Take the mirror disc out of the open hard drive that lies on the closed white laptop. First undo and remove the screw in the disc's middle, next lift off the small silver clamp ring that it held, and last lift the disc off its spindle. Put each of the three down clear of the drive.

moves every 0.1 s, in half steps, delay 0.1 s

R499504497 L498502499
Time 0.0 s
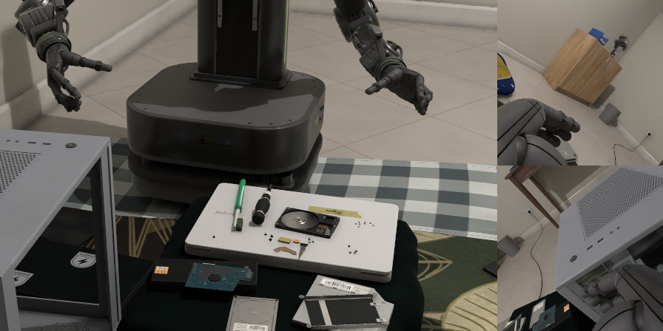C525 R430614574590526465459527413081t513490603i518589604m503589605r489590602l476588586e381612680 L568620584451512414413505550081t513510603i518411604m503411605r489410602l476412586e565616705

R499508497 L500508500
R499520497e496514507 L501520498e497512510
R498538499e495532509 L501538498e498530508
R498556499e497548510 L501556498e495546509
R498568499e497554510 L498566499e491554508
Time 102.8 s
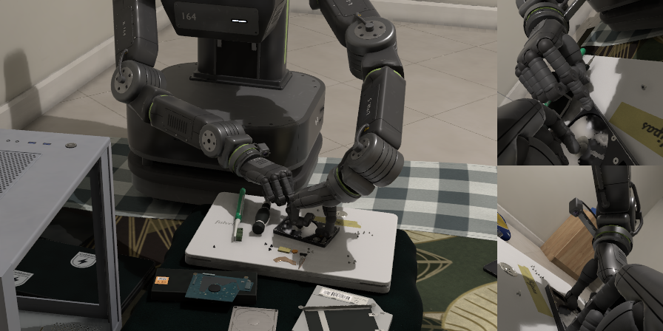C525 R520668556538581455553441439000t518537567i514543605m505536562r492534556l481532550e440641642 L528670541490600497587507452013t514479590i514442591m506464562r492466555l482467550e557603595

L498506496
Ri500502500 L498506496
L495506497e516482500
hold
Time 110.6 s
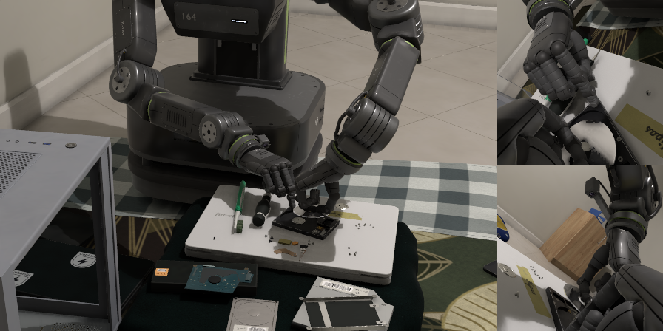C525 R520662556538581456553441439000t518537567i514542605m505536562r492534556l481532550e439641642 L532660539506599492593491463000t515465589i516455591m506462554r492464548l482465544e567591596

R452448540502500501500i500499500e435516518 L537504480503470502500
R427446555502498504500e393504510 L537504480503470502500
R406450568506494506500e357484501 L537504480504472500500
R396458574508492507500e340462494 L539504481504472500500
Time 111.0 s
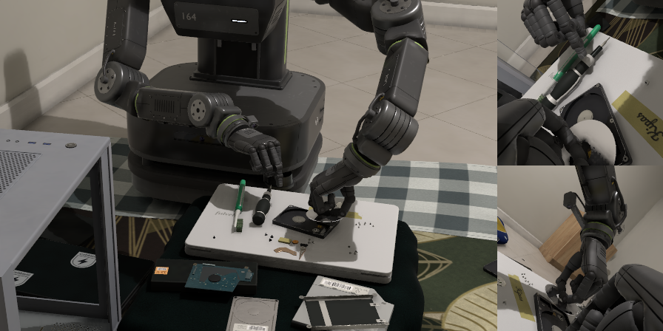C525 R510653564537582456554443438000t518537567i514541605m505536562r492534556l481532550e425642644 L538661536506600496598493479000t515465589i516455591m506462554r492464548l482465544e569592597

R404468567508492507500e358458499 L540504479503472499500
R420478556508494507500 L540504479503470499500
R450488536 L540504479503470499500
L541506477504470500500
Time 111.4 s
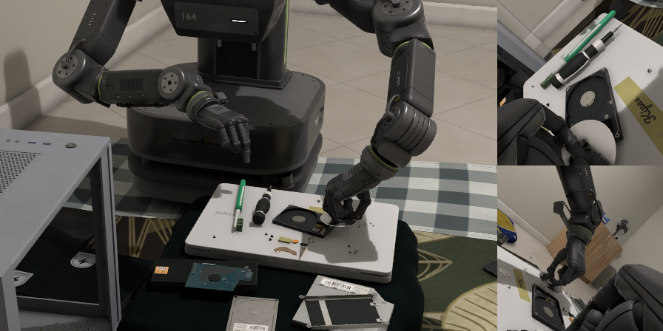C525 R497648574536585460558447438000t518537567i514541605m505536562r492534556l481532550e406637645 L544661534507600499600493495000t515465589i516455591m506462554r492464548l482465544e570593597

R490500506503498499500 L541506477504470500500
L541508477504472500500
L541506477504470500500
L540506479503472499500
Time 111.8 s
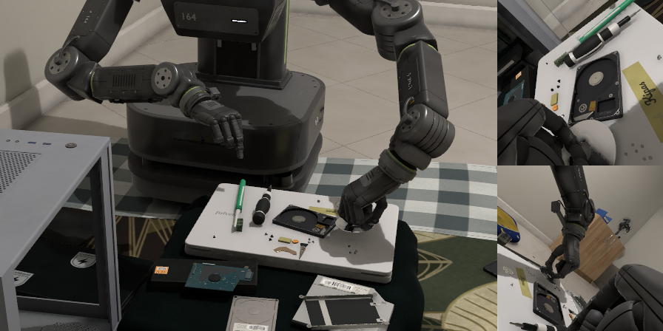C525 R496648575536585461558447438000t518537567i514541605m505536562r492534556l481532550e404636645 L550661531506600502599493509000t515465589i516455591m506462554r492464548l482465544e569594597

L531510481503478499500
L522516485500486500500
L511520488500492500500
L505518491
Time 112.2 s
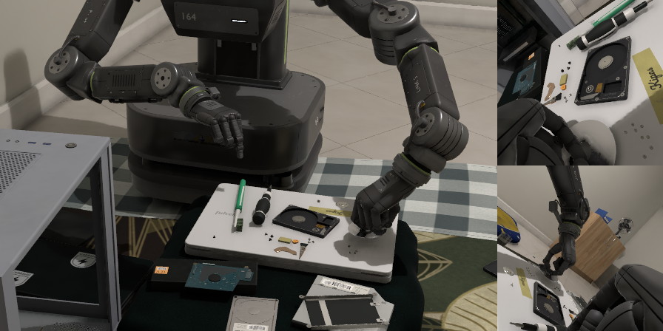C525 R496648575536585461558447438000t518537567i514541605m505536562r492534556l481532550e404636645 L555663529506600504598494521000t515465589i516455591m506462554r492464548l482465544e568597597

L504514493
L501510494
hold
hold
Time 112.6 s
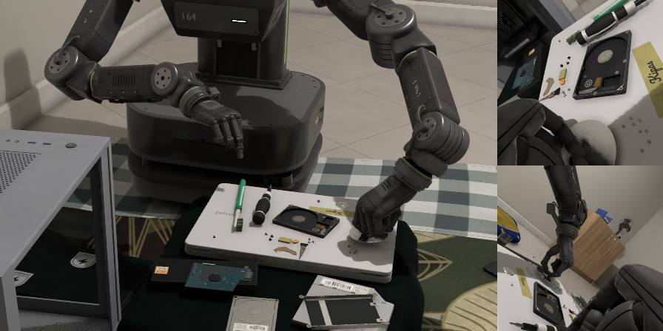C525 R496648575536585461558447438000t518537567i514541605m505536562r492534556l481532550e404636645 L555664529506600504597494522000t515465589i516455591m506462554r492464548l482465544e567598597

hold
L501508494
L501512494
L501516494
L501516494
L501514494
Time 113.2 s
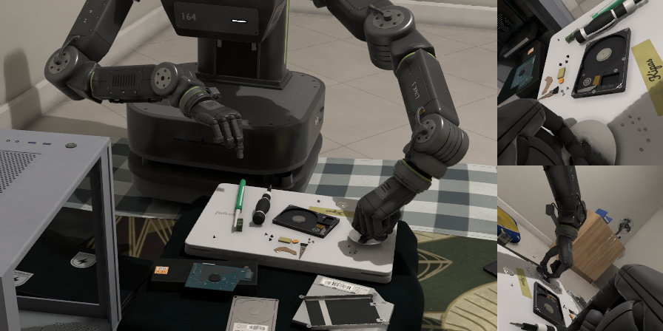C525 R496648575536585461558447438000t518537567i514541605m505536562r492534556l481532550e404636645 L555665529506600504597494522000t515465589i516455591m506462554r492464548l482465544e566599597

L501512494
L501510494
hold
hold
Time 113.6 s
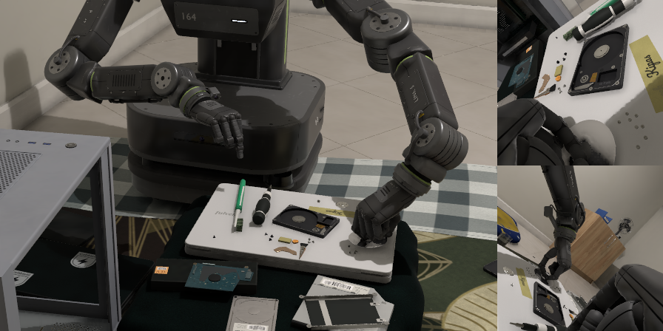C525 R496648575536585461558447438000t518537567i514541605m505536562r492534556l481532550e404636645 L555666529506600504597493522000t515465589i516455591m506462554r492464548l482465544e565600596

hold
hold
Lt500500501i500502499m500500501r500500501l500500501
Lt500504501i500498500m500501504r500501504l500500502
Lt500507502i499494501m500500505r500503504l500501503
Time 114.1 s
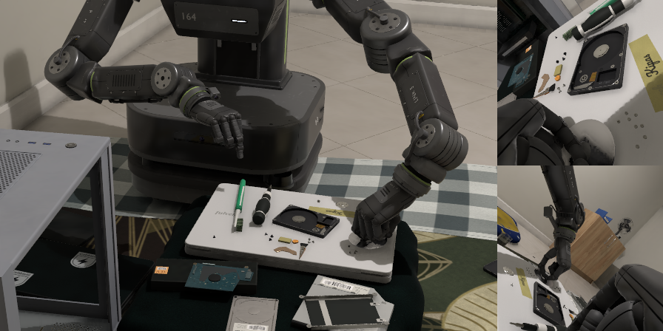C525 R496648575536585461558447438000t518537567i514541605m505536562r492534556l481532550e404636645 L555667529506600504597494522000t515465589i516455591m506463555r492465549l482465545e565600596

Lt500507501i499494500m500500505r500501505l501502505
Lt500506501i499495500m499500505r500500504
Lt500505501i499497500
Lt499504501i499498500l500500501
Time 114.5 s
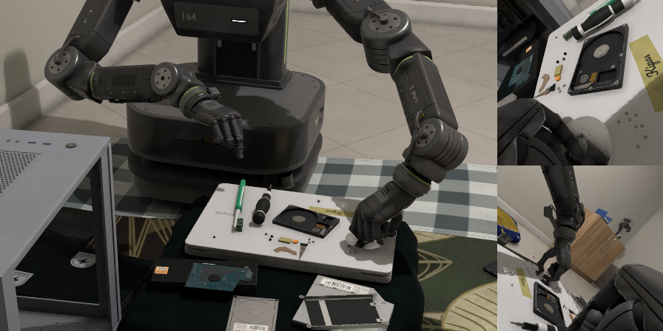C525 R496648575536585461558447438000t518537567i514541605m505536562r492534556l481532550e404636645 L555666529506600504597494522004t515473590i515449591m505463562r492466555l482467549e565600596

Lt499502501m500500501r500500501
hold
Lt500497499i500502499
L501504494t501493497i501506497m500500497r500500498l500500498
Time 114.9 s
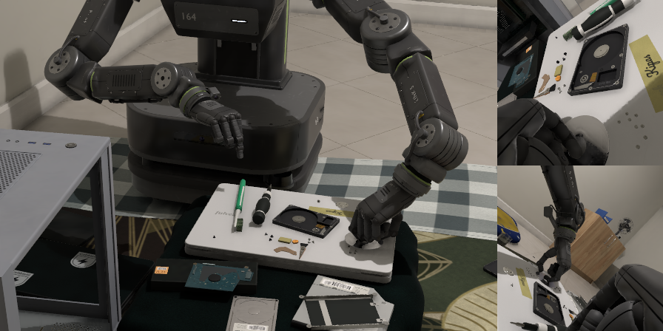C525 R496648575536585461558447438000t518537567i514541605m505536562r492534556l481532550e404636645 L555666529506600504597494522006t514474591i515448592m505463562r492466556l482467550e565600596

L501500494t502489496i502510496
L501492494t501492497r500500497l501500498
L501486494t500496499i501505497m500500497l501500498
L502478497t500501502i500501500r500500498
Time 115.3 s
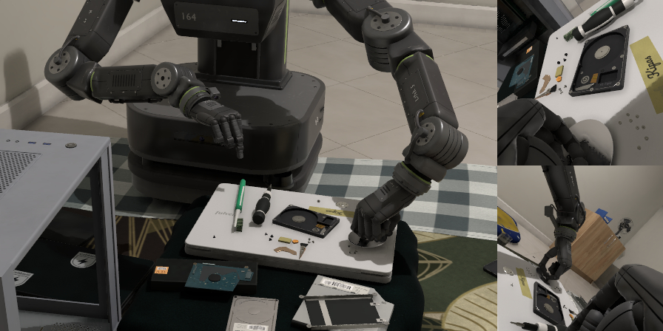C525 R496648575536585461558447438000t518537567i514541605m505536562r492534556l481532550e404636645 L555665529506600504597494522000t516464587i516454590m505463559r492466553l483467547e566599597

L502470497t500504502i500499500m500500497r500500498l500500498
L500474496t499505503i499498501m500500497r500500498l500500498
L500484496502500501500i499497500r500499498l500499499
Lt499503502m501500500
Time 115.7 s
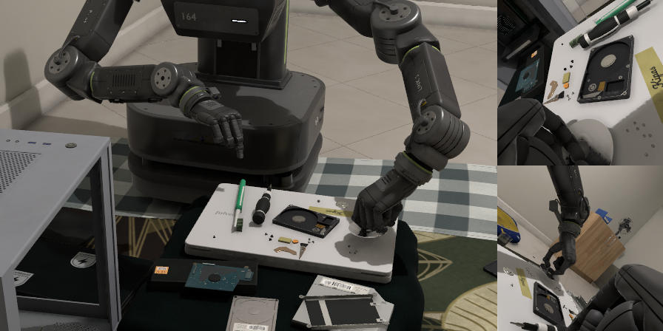C525 R496648575536585461558447438000t518537567i514541605m505536562r492534556l481532550e404636645 L555661529506600504597493522000t515468589i515452591m505463555r492466550l482467545e569595597

Lt500503501i500499500m500500502r500499501l500500501
Li500499500m500500503r500500502l500500502
Lm500500503
L503506495t500502501m500500503r500501502l500500502
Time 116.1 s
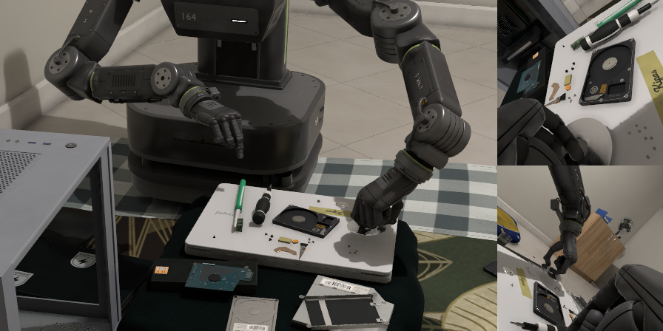C525 R496648575536585461558447438000t518537567i514541605m505536562r492534556l481532550e404636645 L555660529505600504597494522001t515470589i515450591m505463558r492465552l482466547e569595597

L503516495
L501524494
L501530494m500500501r500500501
L501530494m500500501l500501501
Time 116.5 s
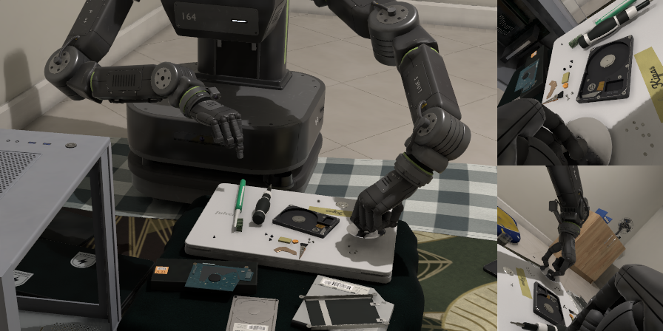C525 R496648575536585461558447438000t518537567i514541605m505536562r492534556l481532550e404636645 L555663529505600504597494522002t515471590i515449591m505463560r492466553l482466548e567597597

L501528494
L499522493m500500501
L502516492499500497500
L502512492r500500501
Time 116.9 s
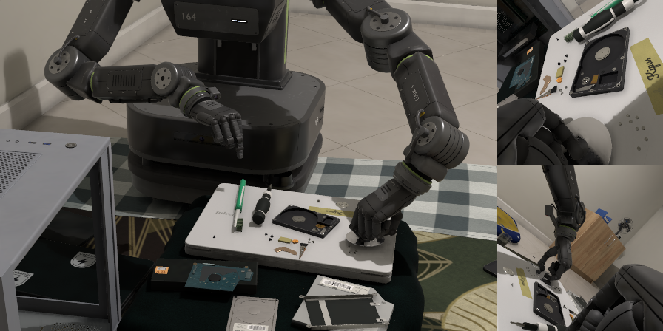C525 R496648575536585461558447438000t518537567i514541605m505536562r492534556l481532550e404636645 L555666529505600505597494522002t515471590i515449591m505464561r492466554l482467549e565599596

hold
hold
L501506494
hold
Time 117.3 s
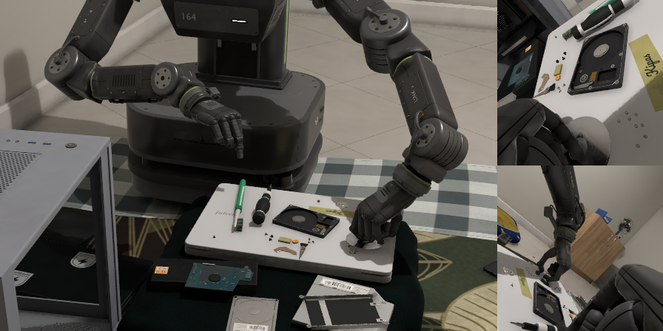C525 R496648575536585461558447438000t518537567i514541605m505536562r492534556l481532550e404636645 L555666529506600504597493522002t515471590i515449591m505464561r492466555l482467549e564600596

hold
hold
Lt500503501i500497500
Lt499509501i499492500m500500501l500500501
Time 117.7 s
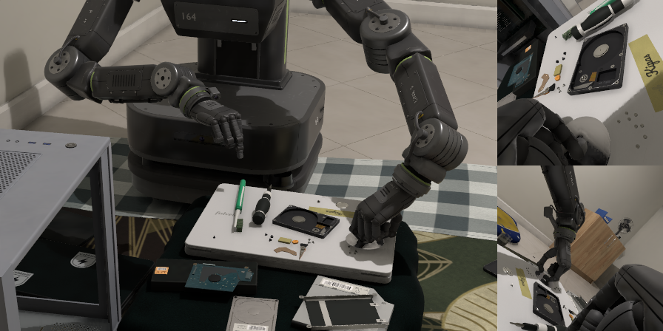C525 R496648575536585461558447438000t518537567i514541605m505536562r492534556l481532550e404636645 L555667529506600504597493522003t515471590i515449591m505464561r492466555l482467549e564600596

Lt499511501i498488500r500500501
Lt499511500i498490500m500500501
Li499492500
Li499495500
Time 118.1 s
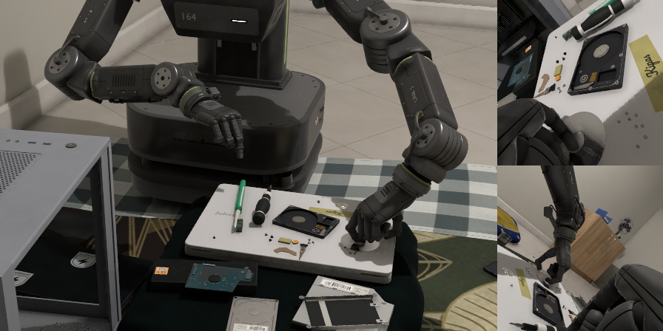C525 R496648575536585461558447438000t518537567i514541605m505536562r492534556l481532550e404636645 L555667529506600504597493522021t514484591i514437591m505464562r492466555l482467550e564600596

Lt500501500
hold
Li500500501
Li500501501
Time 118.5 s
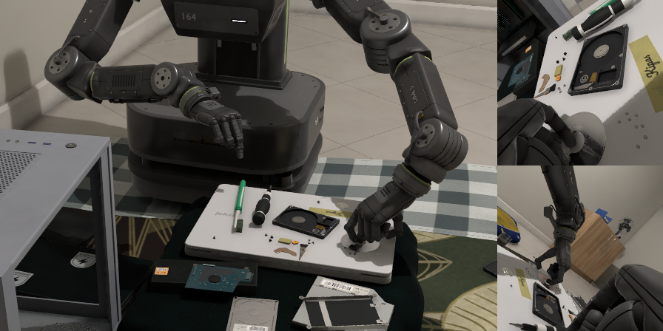C525 R496648575536585461558447438000t518537567i514541605m505536562r492534556l481532550e404636645 L555667529506600504597493522023t514485591i513435592m505464562r492466555l482467550e564600596

hold
Li500502500
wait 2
L501500494
L501492494
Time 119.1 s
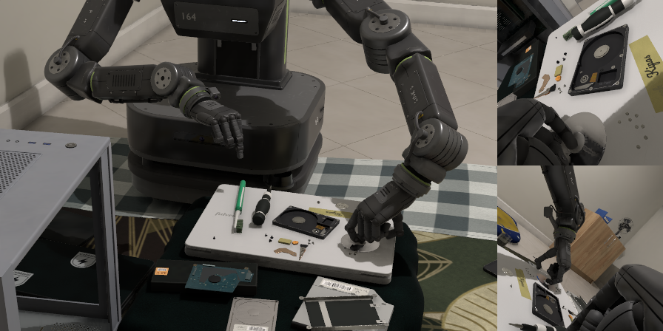C525 R496648575536585461558447438000t518537567i514541605m505536562r492534556l481532550e404636645 L555667529506600504597493522022t514485591i513437592m505464562r492466555l482467550e564600596

L500472496502500501500
L503452499501498503500
L508440509497492510500
L514438524490484517500
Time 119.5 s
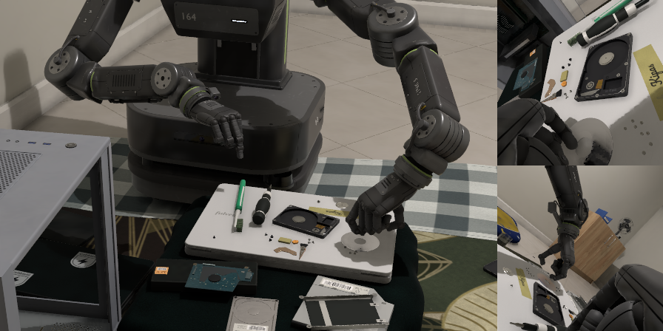C525 R496648575536585461558447438000t518537567i514541605m505536562r492534556l481532550e404636645 L555660529505600504597494523022t514485591i513437592m505464562r492466555l482467550e571595598

L520446537486476524500
L523454545485472531500
L522460550483470534500
L524462551482468536500
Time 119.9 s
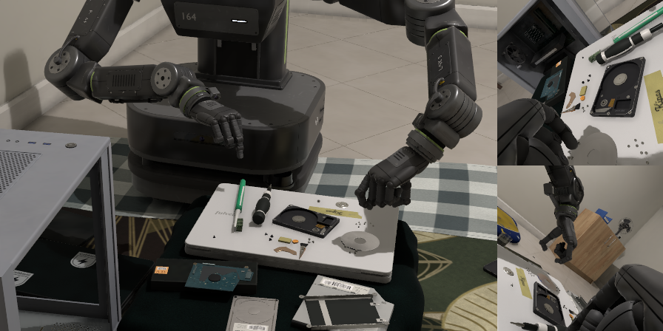C525 R496648575536585461558447438000t518537567i514541605m505536562r492534556l481532550e404636645 L558652535491599495593510536022t514485591i513437592m505464562r492466555l482467550e589589611

L523462552482468536500
L524462551482468536500
L526462552483468534500
L524464551481468533500
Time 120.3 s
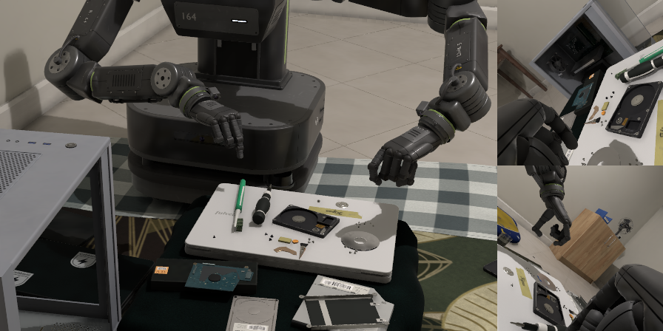C525 R496648575536585461558447438000t518537567i514541605m505536562r492534556l481532550e404636645 L562645543474595482581531549022t514485591i513437592m505464562r492466555l482467550e602587627

L523470545484472528500
L517476535487478523500
L510488522494486515500
L506494510
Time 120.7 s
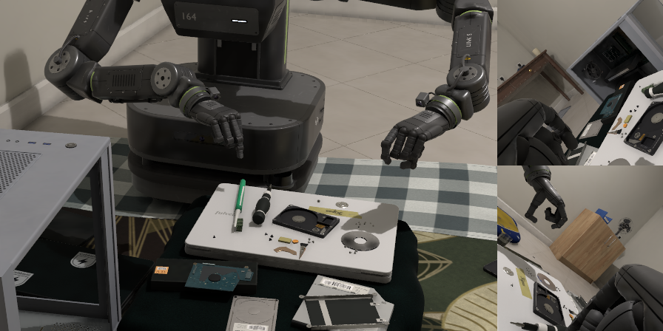C525 R496648575536585461558447438000t518537567i514541605m505536562r492534556l481532550e404636645 L564640549465589471568546557022t514485591i513437592m505464562r492466555l482467550e608585639

hold
hold
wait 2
Rt499500507i499507502m500500504
Rt498493525i499523504m500501518r500499511l501499504
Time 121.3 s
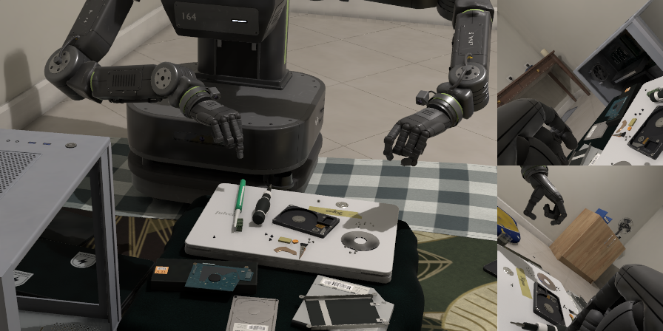C525 R496648575536585461558447438000t518537568i514541605m505536562r492534556l481532550e404636645 L565640549464588470567547558022t514485591i513437592m505464562r492466555l482467550e608585640

Rt496473535i501533502m498524537r499507532l501501522
Rt496457527i502538498m498546537r497537545l497521538
Rt497462512i504527497m499544522r498551534l493550531
Rt498476500i503517496m501529506r499543513l494548514
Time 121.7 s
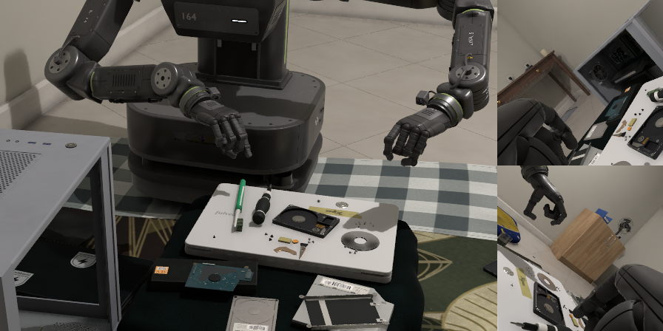C525 R496648575536585461558447438039t514514603i514572608m503557600r491542590l481534575e404636645 L565640549464588470567547557022t514485591i513437592m505464562r492466555l482467550e608585640

Ri502507498m501515500l499534497
Rt500496499r500511498l501514495
hold
Rl501503498
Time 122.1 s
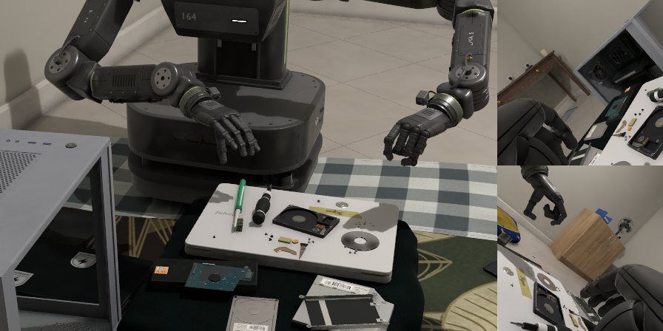C525 R496648575536585461558447438081t513489603i517589604m504589606r489588603l476586587e404636645 L565640549464588470567547557022t514485591i513437592m505464562r492466555l482467550e608585639

Rl500501499
hold
hold
hold
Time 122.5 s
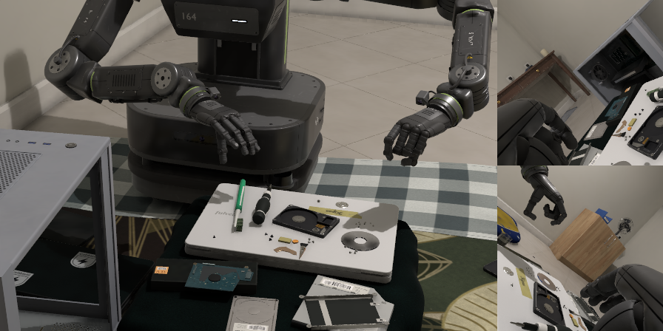C525 R496648575536585461558447438081t513489603i518589604m504590606r489590602l477586587e404636645 L565640549464588470567547557022t514485591i513437592m505464562r492466555l482467550e608585639

hold
hold
hold
hold
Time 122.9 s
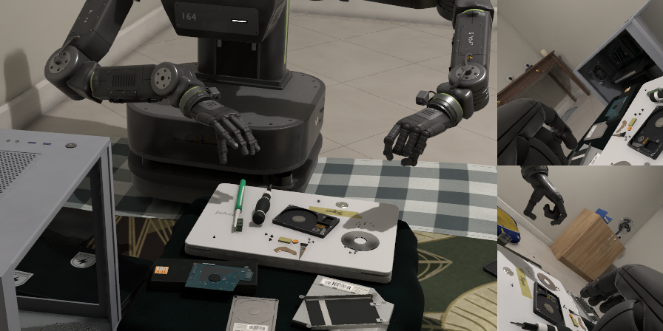C525 R496648575536585461558447438081t513489603i518589604m504590606r489590602l477585587e404636645 L565640549464588470567547557022t514485591i513437592m505464562r492466555l482467550e608585639

hold
hold
hold
hold
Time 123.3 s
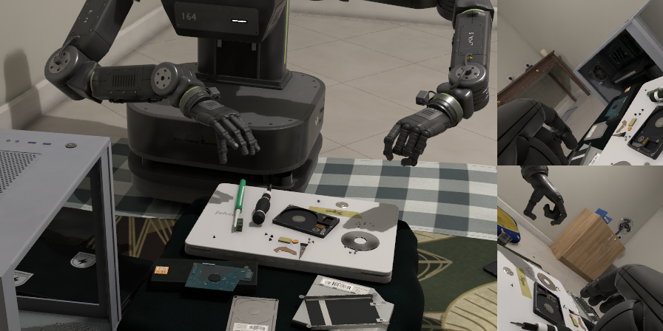C525 R496648575536585461558447438081t513489603i518589604m504590606r489590602l477585587e404636645 L565640549464588470567547557022t514485591i513437592m505464562r492466555l482467550e608585639

done
